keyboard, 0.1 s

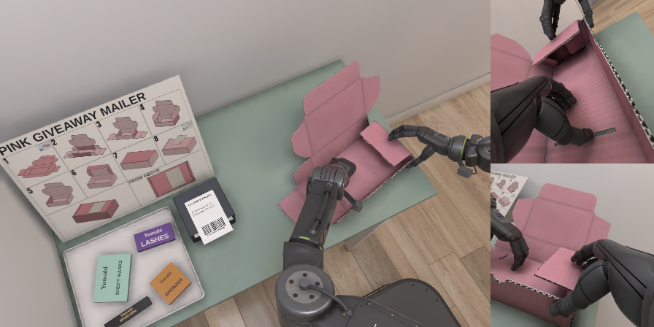R 402 889 438, -60 80 -4, -53 -36 77, 75, tips 13 -4 104, 17 81 105, 4 85 106, -11 81 102, -24 81 89. L 251 943 372, 5 100 -2, -57 1 -82, 46, tips 18 -8 104, 18 -68 105, 3 -66 105, -10 -69 103, -24 -71 92. Base. Camera 1738, 0 91 41, 100 0 0

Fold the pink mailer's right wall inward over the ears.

R> x15 L> x2
